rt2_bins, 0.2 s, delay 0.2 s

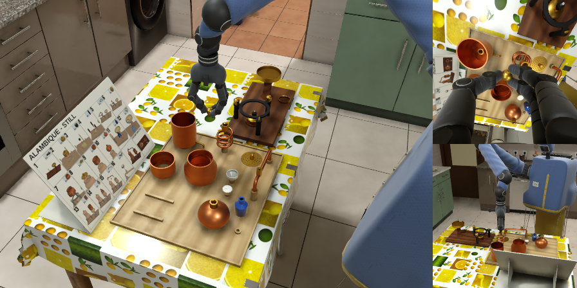R 772 22 197, 0 0 -100, -80 -59 0, 9, tips 0 -15 176, 15 16 178, -15 16 178. Base. Camera -27 792 1046, 52 -53 -67, -71 -71 0

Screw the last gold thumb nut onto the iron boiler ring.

0 116 100 128 128 128 122 255 128 128 128 128 128 128 128 128 128 128 128 128
